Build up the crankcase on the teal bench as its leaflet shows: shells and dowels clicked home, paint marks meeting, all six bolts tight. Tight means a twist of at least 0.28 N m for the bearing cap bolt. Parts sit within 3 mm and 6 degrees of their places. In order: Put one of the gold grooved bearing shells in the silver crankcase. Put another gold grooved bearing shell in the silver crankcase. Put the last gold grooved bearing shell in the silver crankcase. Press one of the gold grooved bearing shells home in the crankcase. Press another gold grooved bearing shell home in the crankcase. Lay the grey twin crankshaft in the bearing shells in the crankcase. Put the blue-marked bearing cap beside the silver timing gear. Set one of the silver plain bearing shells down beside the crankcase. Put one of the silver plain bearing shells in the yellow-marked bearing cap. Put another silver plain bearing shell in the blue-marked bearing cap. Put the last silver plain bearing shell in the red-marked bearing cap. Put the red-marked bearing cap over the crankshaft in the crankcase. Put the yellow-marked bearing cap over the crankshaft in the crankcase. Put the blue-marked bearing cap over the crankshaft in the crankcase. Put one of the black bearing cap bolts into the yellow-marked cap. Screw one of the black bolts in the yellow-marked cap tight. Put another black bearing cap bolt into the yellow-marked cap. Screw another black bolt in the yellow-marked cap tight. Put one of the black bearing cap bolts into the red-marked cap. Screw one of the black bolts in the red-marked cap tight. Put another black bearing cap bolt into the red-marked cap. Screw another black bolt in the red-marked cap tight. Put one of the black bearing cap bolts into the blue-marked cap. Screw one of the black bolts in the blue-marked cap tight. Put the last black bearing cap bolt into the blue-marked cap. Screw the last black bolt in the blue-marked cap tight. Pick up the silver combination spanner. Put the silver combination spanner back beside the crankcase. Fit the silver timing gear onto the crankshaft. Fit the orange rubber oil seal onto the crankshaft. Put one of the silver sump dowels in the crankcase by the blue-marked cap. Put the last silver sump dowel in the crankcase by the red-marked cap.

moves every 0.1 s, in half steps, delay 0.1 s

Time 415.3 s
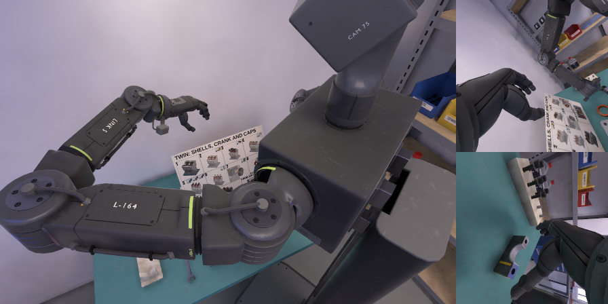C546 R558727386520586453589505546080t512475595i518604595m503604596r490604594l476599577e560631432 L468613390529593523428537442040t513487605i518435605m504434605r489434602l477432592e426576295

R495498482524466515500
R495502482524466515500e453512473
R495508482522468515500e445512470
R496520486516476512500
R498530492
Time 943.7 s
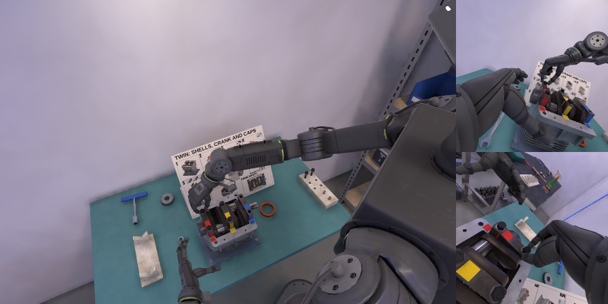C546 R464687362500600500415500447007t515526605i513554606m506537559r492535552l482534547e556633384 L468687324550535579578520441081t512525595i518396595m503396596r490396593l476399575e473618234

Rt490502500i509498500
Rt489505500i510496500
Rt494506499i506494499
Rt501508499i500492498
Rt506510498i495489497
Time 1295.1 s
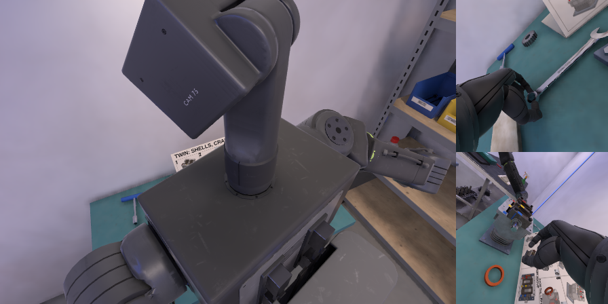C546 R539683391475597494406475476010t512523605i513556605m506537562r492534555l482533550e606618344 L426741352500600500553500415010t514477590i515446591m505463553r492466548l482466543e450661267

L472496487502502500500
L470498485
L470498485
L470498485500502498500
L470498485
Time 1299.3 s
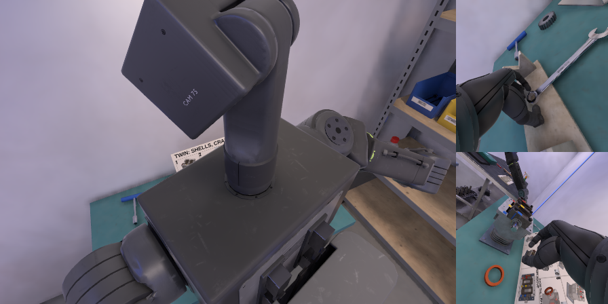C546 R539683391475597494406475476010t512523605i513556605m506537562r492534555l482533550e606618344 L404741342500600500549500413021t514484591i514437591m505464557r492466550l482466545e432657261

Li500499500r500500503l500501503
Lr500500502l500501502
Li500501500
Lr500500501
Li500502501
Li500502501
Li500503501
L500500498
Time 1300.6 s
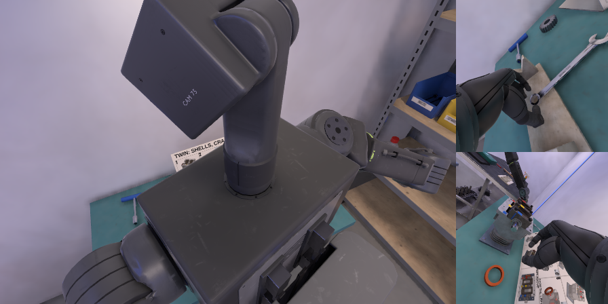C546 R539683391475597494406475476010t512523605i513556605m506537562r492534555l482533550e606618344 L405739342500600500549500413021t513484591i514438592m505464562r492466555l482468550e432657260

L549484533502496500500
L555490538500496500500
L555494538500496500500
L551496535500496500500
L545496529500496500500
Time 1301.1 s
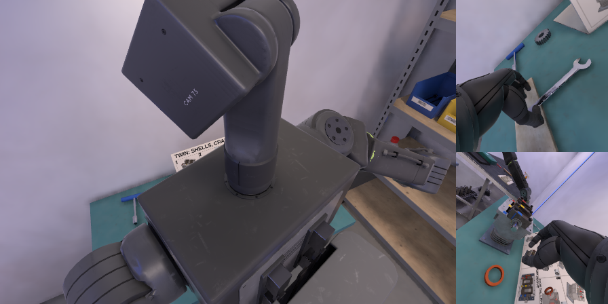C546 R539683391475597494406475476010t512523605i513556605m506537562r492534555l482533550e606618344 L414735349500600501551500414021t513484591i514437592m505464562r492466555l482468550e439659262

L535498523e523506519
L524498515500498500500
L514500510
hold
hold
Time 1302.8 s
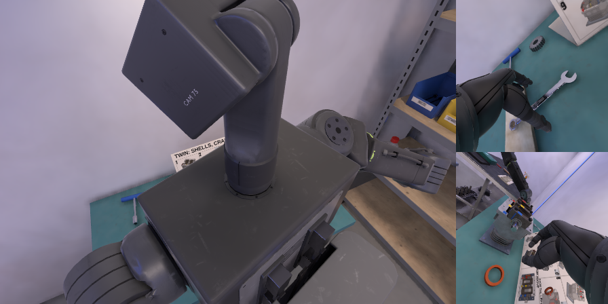C546 R539683391475597494406475476010t512523605i513556605m506537562r492534555l482533550e606618344 L421735354500600500553500415081t513510603i518415605m503411605r490414603l476416588e445661267

hold
hold
hold
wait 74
L498500500500496498500t500492502i500503501m500503500r500503500l500503501
L498502500500492498500t500486502i500508501m500509500r500508500l500507503
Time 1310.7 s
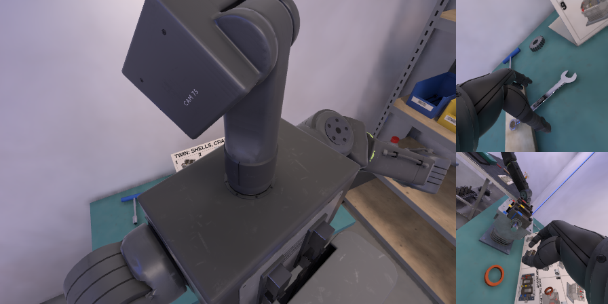C546 R539683391475597494406475476010t512523605i513556605m506537562r492534555l482533550e606618344 L421735354500600500553500415081t512511603i518412605m503410605r490410602l477413586e445661266

L496502500t500484501i500511500m500512500r500511500l500510505
L498502500t500488500m500512500r500511500l500512503
L498502498t500490499i500504498m500512500r500511500l500512501
L500504498t500488500i500506499m500512500r500511500l500512500
L500504498t500487500i500512500m500512500r500511500l500510500
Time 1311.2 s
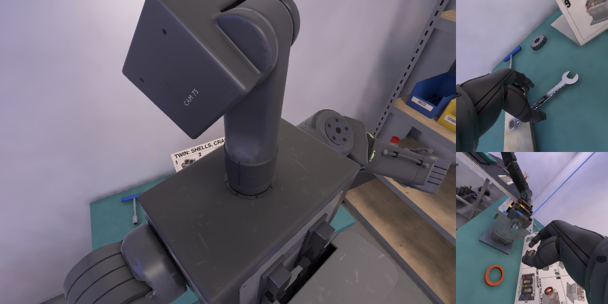C546 R539683391475597494406475476010t512523605i513556605m506537562r492534555l482533550e606618344 L421735355501600500555500417054t512492604i518425605m503426605r490425602l477430592e446661268

L500506498i500513500m500512500r500512500l500504500
L498508498t500497500i500512500m500505500r500507500l500503500
L498510498t500498500i500505500m500505500r500506500
L500510498t500501500i500499500m500501500
L500510498t501494499i500502500m500503500
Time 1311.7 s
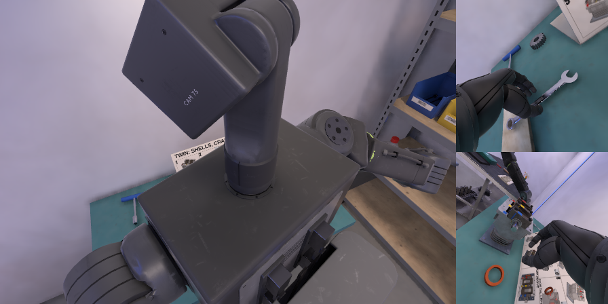C546 R539683391475597494406475476010t512523605i513556605m506537562r492534555l482533550e606618344 L421736355501600500555500417028t512480605i518440605m503439605r490439602l477439592e446661268

L500510498t500499500r500501500
L498510498t501495499
L498510498t500502500
L500510498
hold
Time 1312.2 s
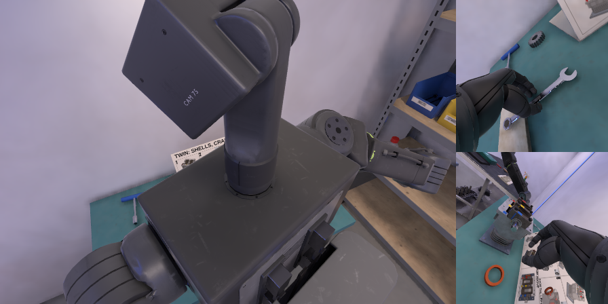C546 R539683391475597494406475476010t512523605i513556605m506537562r492534555l482533550e606618344 L421739355501600500555500417021t513476604i518443605m503443605r490442602l477440592e446661269

L500504500
hold
hold
L498500498
hold
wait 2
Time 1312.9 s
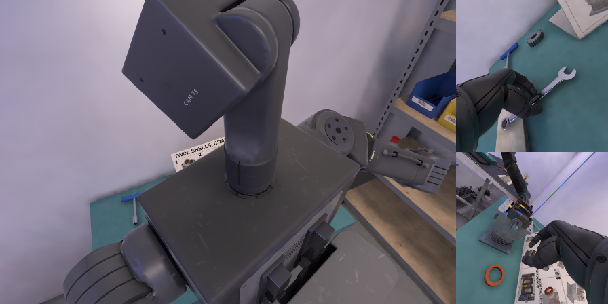C546 R539683391475597494406475476010t512523605i513556605m506537562r492534555l482533550e606618344 L421740355501600500555500417024t513479604i518443605m503443605r490442602l477440592e446661270

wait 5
Lt500499500i500502500m500502500r500503500l500502500
L500500498500498502500t500496500i500505500m500505500r500506500l500505500
Lm500505500
Lt500496500i500505500m500505500r500506500l500505500
Lt500497500i500505500m500505500r500506500l500505500
Lt500497500i500505500m500505500r500506500l500505500
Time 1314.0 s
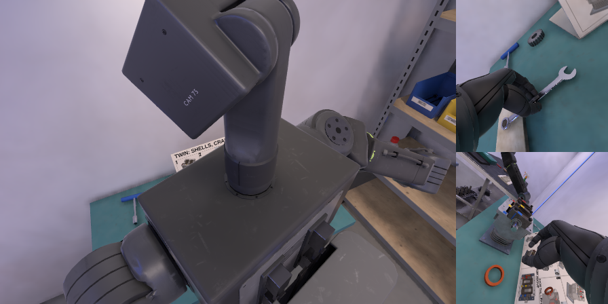C546 R539683391475597494406475476010t512523605i513556605m506537562r492534555l482533550e606618344 L421740355500600500556500417013t513475604i518448605m503449605r490449603l477446592e447661270

Lt500497501i500506500m500505500r500506500l500505500
Lt500501501i500501500m500506500r500506499l500506500
Lt500495499i500503499m500501499r500503499l500506500
Lt501486495i500506497m500501498
Lt502478491i499510496m500502498r500502499
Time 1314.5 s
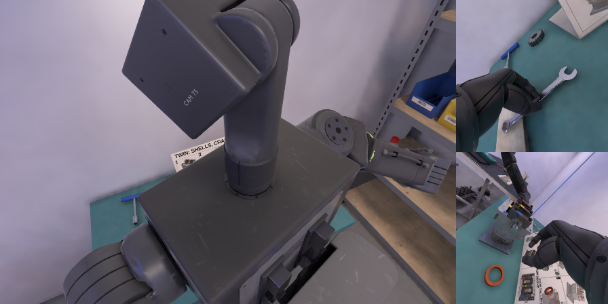C546 R539683391475597494406475476010t512523605i513556605m506537562r492534555l482533550e606618344 L421740355500600500556500417009t513475605i518452605m503453606r489455602l477455592e447661270

Lm500504498
Lt501480492i499513495m500506498l500501500
Li500514495
Lr501503499
Lm501506497
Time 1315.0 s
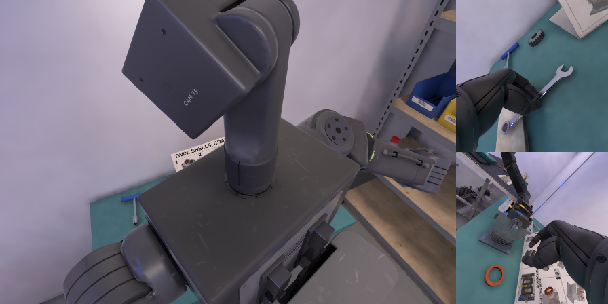C546 R539683391475597494406475476010t512523605i513556605m506537562r492534555l482533550e606618344 L421740355500600500556500417007t514472604i518451606m503453605r489455602l477457592e447661270

hold
L500496498
L500492498
L500486498
L500480498
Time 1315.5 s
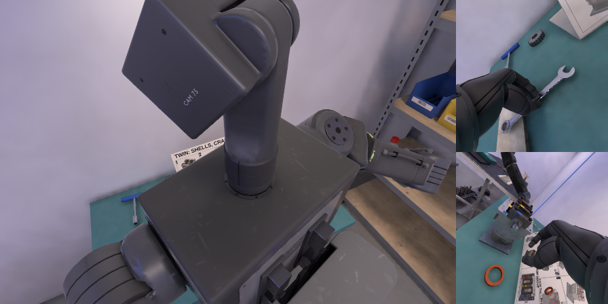C546 R539683391475597494406475476010t512523605i513556605m506537562r492534555l482533550e606618344 L421740355500600500556500417007t514472604i519452606m503453605r490455603l477457592e447661270

L500472498
L498468498e484496484
L498474500
L498484500
L500494498
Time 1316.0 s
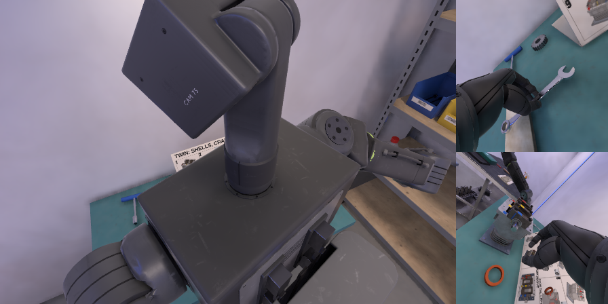C546 R539683391475597494406475476010t512523605i513556605m506537562r492534555l482533550e606618344 L421734355500600500556500417007t514472604i519452606m503453605r490455603l477457592e446661268

hold
hold
hold
Lt499480492i497514494
hold
hold
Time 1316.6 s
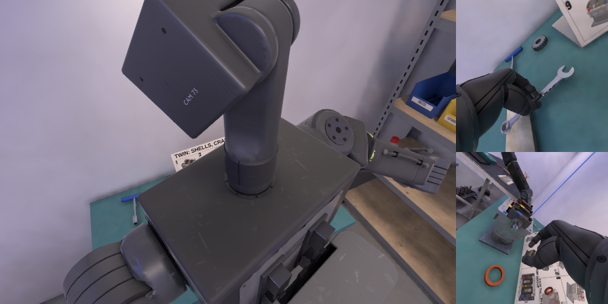C546 R539683391475597494406475476010t512523605i513556605m506537562r492534555l482533550e606618344 L421734355500600500556500417007t513472604i517452606m503453605r490455603l477457592e445661267

hold
L500500498
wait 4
L500482496500506500500
L500462496500510500500t499481493m501505498
L502436496500518500500
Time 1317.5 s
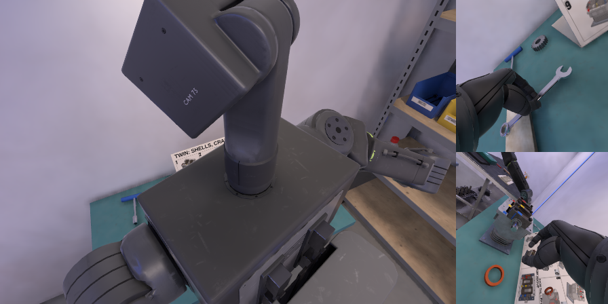C546 R539683391475597494406475476010t512523605i513556605m506537562r492534555l482533550e606618344 L421734355500600500556500417007t513472604i515452606m503453605r490456602l477457592e445661267

L502418498500524500500
L506412502500532498500t499482493i502513495m500504498
L508414504500536498500
L508424506500538498500
L508434508500540500500
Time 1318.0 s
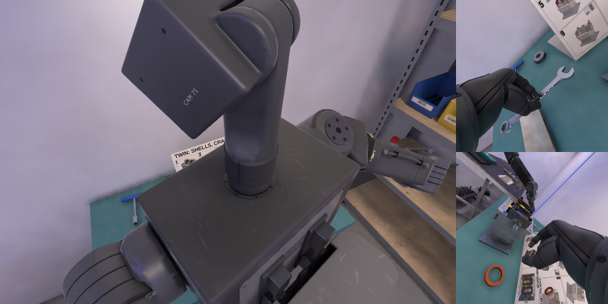C546 R539683391475597494406474476010t512523605i513556605m506537562r492534555l482533550e606618345 L422718355500600500541500409007t513473604i518452606m504453605r490455603l477457592e436658261

L506442508500540500500i498511495
L508448510500542500500
L506452510500542498500
L506454512500540498500
L506456512500540498500
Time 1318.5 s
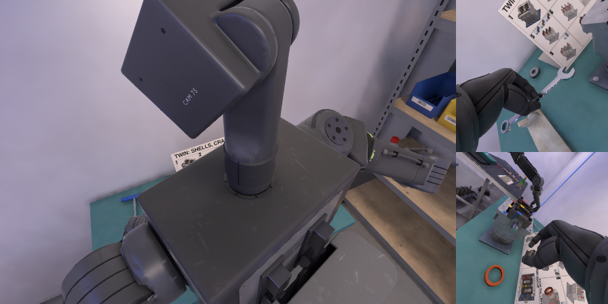C546 R539683391475597494406475476010t512523605i513556605m506537562r492534555l482533550e606618345 L424706357499600500513500401007t512473604i516452605m504453605r490455603l477457592e424653260

L506456514500540500500
L506456514500540500500
L508456514500540500500
L506454512500540498500
L506454512500542498500
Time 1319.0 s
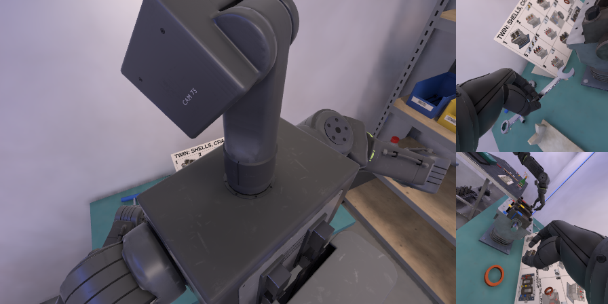C546 R539683391475597494406475476010t512523605i513556605m506537562r492534555l482533550e606618344 L426698360499600500485500401007t512473604i516452605m504453605r490455603l477457592e413648264

L506456512502542498500
L508458514502540500500
L512460516500540500500
L514462516500540500500
L517466518500540500500
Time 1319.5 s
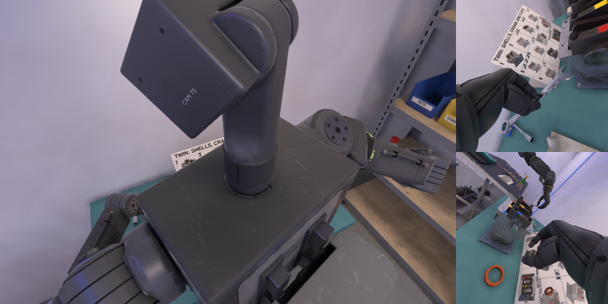C546 R539683391475597494406475476010t512523605i513556605m506537562r492534555l482533550e606618344 L427689363500600500457500410007t512473604i516452605m504453605r490455603l477457592e406643270

L519470519502540500500
L521476521502540500500
L523478523502540500500
L527484525502540500500
L529486529502540500500
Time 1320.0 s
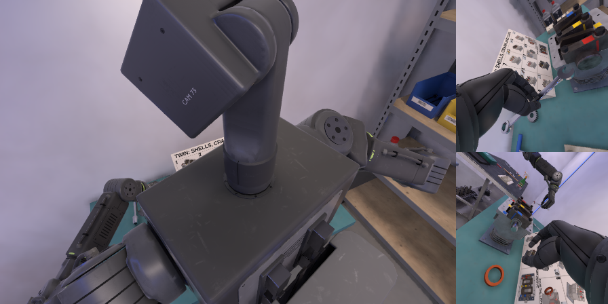C546 R539683391475597494406475476010t512523605i513556605m506537562r492534555l482533550e606618344 L431684368499600501433500426007t512473604i516452605m504453605r490455603l477457592e403640279

L533490529502540500500
L535492531502540502500
L535494531504540502500
L537494533504540502500
L539496533504538502500t501482493i501511496e510480566
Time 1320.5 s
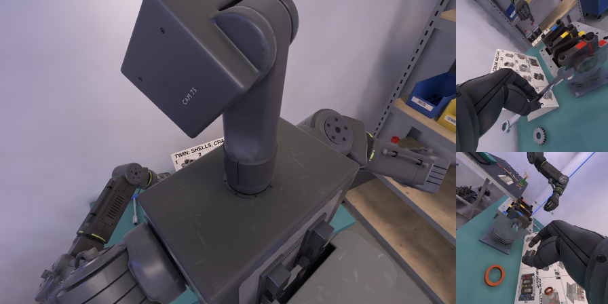C546 R539683391475597494406475476010t512523605i513556605m506537562r492534555l482533550e606618344 L438682375499600503414501448007t512473604i516452605m504453605r490455603l477457592e405638291

L543498533504538502500e508474568
L547504531502530502500
L551510525502522500500
L547512517500512500500
L536512509
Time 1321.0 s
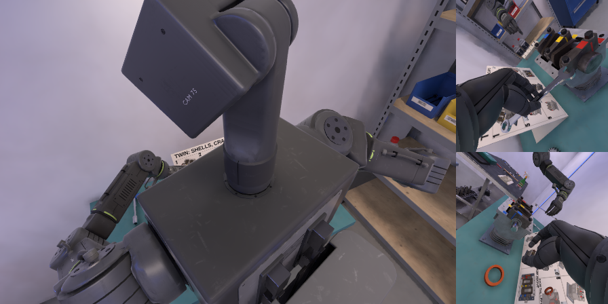C546 R539683391475597494406475476010t512523605i513556605m506537562r492534555l482533550e606618344 L447683382499600504404501471007t512473604i519452606m504453605r490455603l477457592e408635304

L522506503
hold
L502500498502500500500
hold
hold
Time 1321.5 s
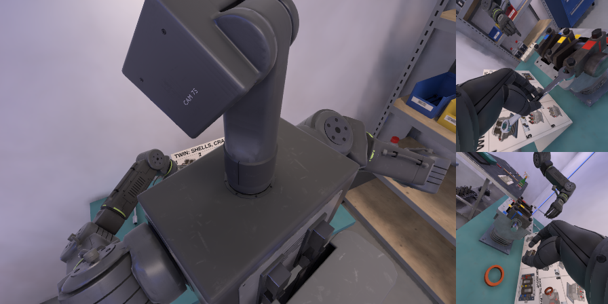C546 R539683391475597494406475476010t512523605i513556605m506537562r492534555l482533550e606618344 L452684384499600504404501473007t512473604i519452606m504453605r490455603l477457592e411636307

hold
hold
Lt502482493r500504498
hold
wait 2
L502500496500496500500
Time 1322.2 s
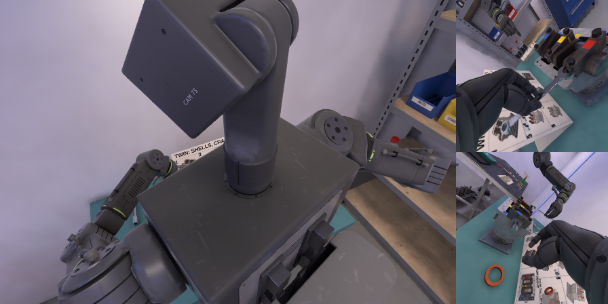C546 R539683391475597494406475476010t512523605i513556605m506537562r492534555l482533550e606618344 L452684384499600505404501473007t514472604i519452606m504453605r489455602l477457592e411636306

L504500496498490502500
L504502494498486502500
L504502494498486502500
L504500496500490502500
L502500496
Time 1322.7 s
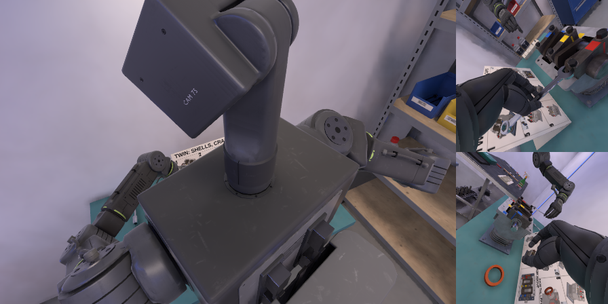C546 R539683391475597494406475476010t512523605i513556605m506537562r492534555l482533550e606618344 L452685383498600504405500468007t514472604i519452606m504453605r489455602l477457592e411637305

hold
hold
hold
hold
hold
hold
Lt500482493
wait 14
Lt499482493i498512495
hold
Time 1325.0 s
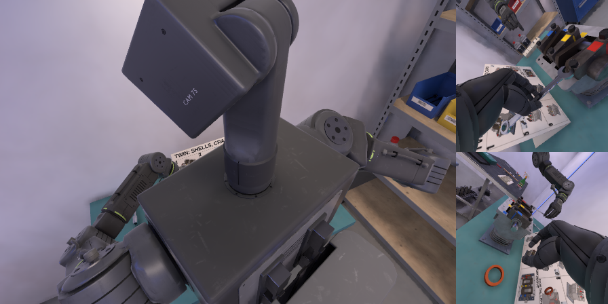C546 R539683391475597494406475476010t512523605i513556605m506537562r492534555l482533550e606618344 L453685383497600504406499465007t514472604i519452606m504453605r489455602l477457592e411637305

hold
hold
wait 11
L496496500500504498500
L494494500498508496500t499483494m500503499r501503499
L494494500t499484495i500511496
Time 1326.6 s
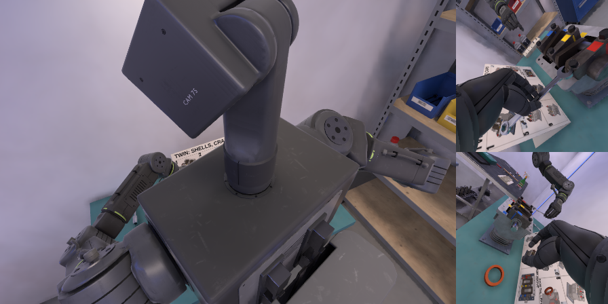C546 R539683391475597494406475476010t512523605i513556605m506537562r492534555l482533550e606618344 L452685383498600504406499465007t513472604i517452606m504453605r489455602l477457592e411637305

hold
L498498498t499484495
hold
hold
hold
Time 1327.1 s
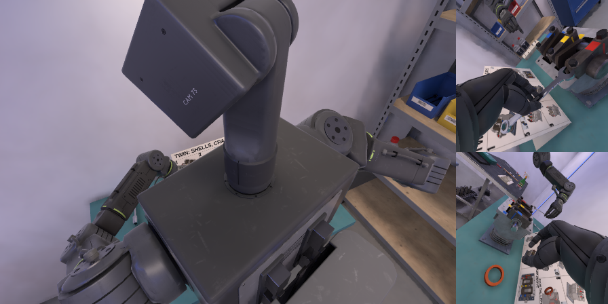C546 R539683391475597494406475476010t512523605i513556605m506537562r492534555l482533550e606618344 L452685384499600503405500468008t512473605i518453605m504453605r490455603l477457592e411636306

Lt500484494i499509496m500502499
hold
hold
hold
hold
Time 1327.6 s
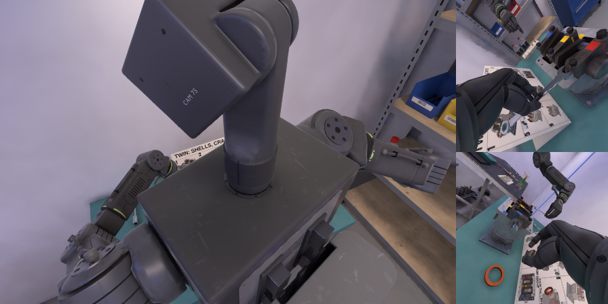C546 R539683391475597494406475476010t512523605i513556605m506537562r492534555l482533550e606618344 L452685384499600503405500468007t512472604i517452605m503453606r490455603l477457592e411636306

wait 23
L502500494502498504500
L504500492502496506500
L506500490
L506500490500498504500
L506500490500500502500
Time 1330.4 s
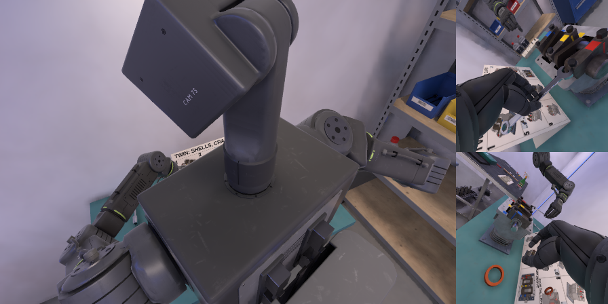C546 R539683391475597494406475476010t512523605i513556605m506537562r492534555l482533550e606618344 L452685383497600504406498467007t512472604i517452605m503453606r490455603l477457592e411636305

L508500490
L508498490
L508498490
L508498490
L508500490
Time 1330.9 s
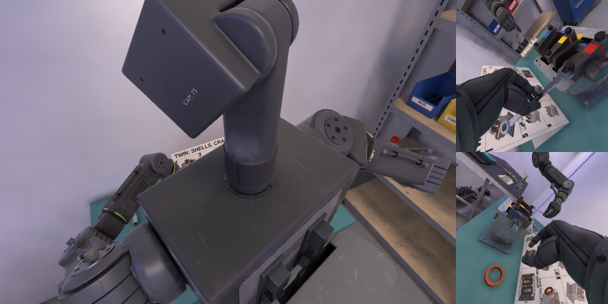C546 R539683391475597494406475476010t512523605i513556605m506537562r492534555l482533550e606618344 L454685382496600504406497467007t512472604i517452605m503453606r490455603l477457592e411637304

L506500490
L506500490
hold
L504498492
hold
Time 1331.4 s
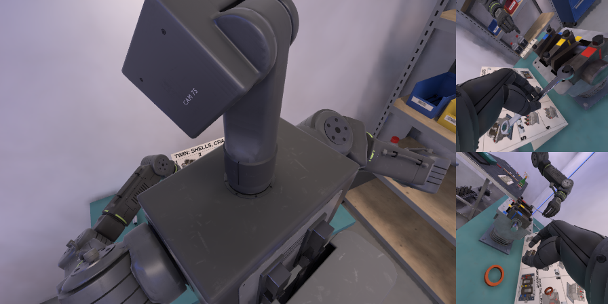C546 R539683391475597494406475476010t512523605i513556605m506537562r492534555l482533550e606618344 L455685380496600504406497467007t512473604i517452605m503453606r490455603l477457592e411638303

hold
hold
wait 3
L502498496
hold
hold
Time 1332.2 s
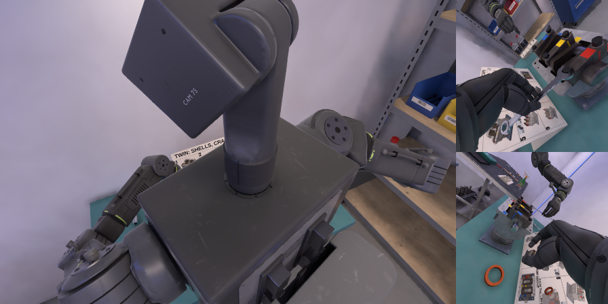C546 R539683391475597494406475476010t512523605i513556605m506537562r492534555l482533550e606618344 L455685380496600504406497467008t512473604i517452605m503453606r490455603l477457592e410638303

L500498496t501485495i500509497m500503499
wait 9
L498498498
hold
hold
L498498500
hold
L496498500
hold
hold
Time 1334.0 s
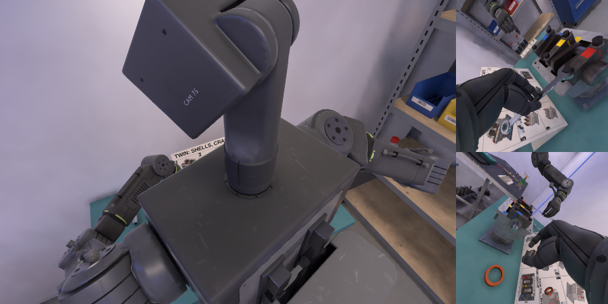C546 R539683391475597494406475476010t512523605i513556605m506537562r492534555l482533550e606618344 L455685380496600503406497467008t513472604i517452606m503453606r490455603l477457592e411638303

L498498500
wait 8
L500498496
hold
L500500496
L500500496
hold
L500498496
hold
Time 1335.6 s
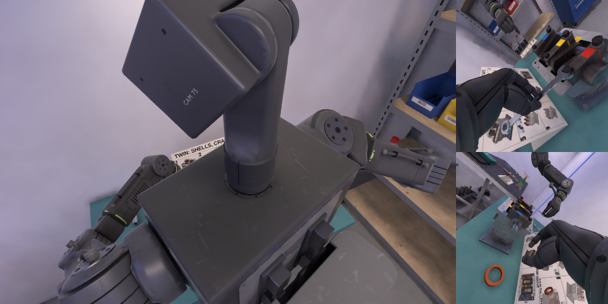C546 R539683391475597494406475476010t512523605i513556605m506537562r492534555l482533550e606618344 L455685380496600504406497467008t513472604i517452606m503453606r490455603l477457592e411638303

hold
L502498498500502500500
L506498500500508500500
L508498502500514500500
L512498502500518500500
L512498502500518500500e505488522
L514498502500518500500
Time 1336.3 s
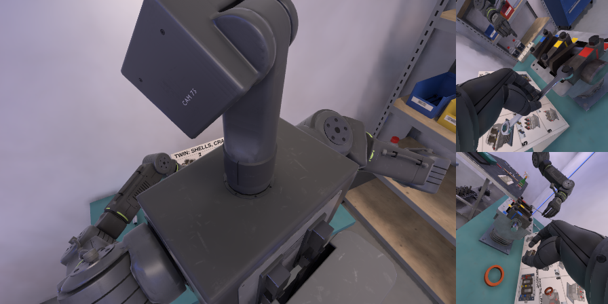C546 R539683391475597494406475476010t512523605i513556605m506537562r492534555l482533550e606618344 L456685381496600504403497474008t513473604i517452606m503453606r490455603l477457592e411637305

L512498502500518500500t499485495m500503498r500502499e499480524
L514498502502518500500
L516496502502518500500e499480526
L516496502500518500500
L514496502500516500500e501482522
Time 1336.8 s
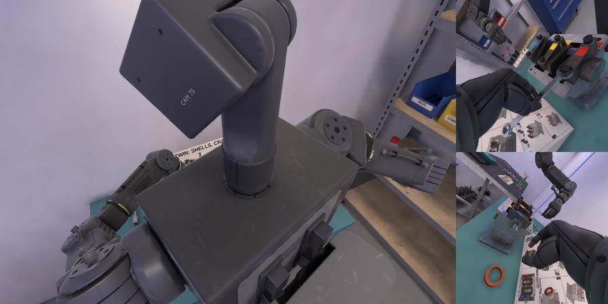C546 R538683391475597494406475476010t512523605i513556605m506537562r492534555l482533550e606618344 L458685381497600504401497485008t513474605i517453605m503454605r490457602l477457592e412634309

Lt498483494i500507497m500501500
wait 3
Lr500499500
hold
Li500507498r500501500
hold
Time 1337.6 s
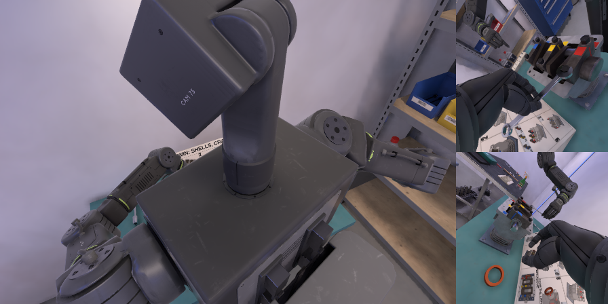C546 R538683391475597494406475476010t512523605i513556605m506537562r492534555l482533550e606618344 L459685382497600504400497492008t513474605i518452605m503454605r490456602l477457592e411632312

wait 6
L500498498500494500500
L498498496500488500500
L498498496
L498498496r500502499
hold
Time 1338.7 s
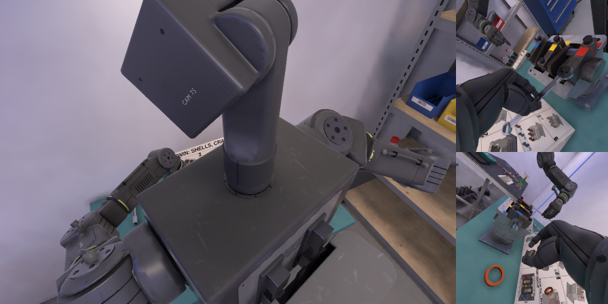C546 R539683391475597494406475476010t512523605i513556605m506537562r492534555l482533550e606618344 L459685381496600504401497488008t513474604i518452606m503454605r489456602l477457592e411632311

hold
hold
hold
L500496498
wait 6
L500496498
L500494498
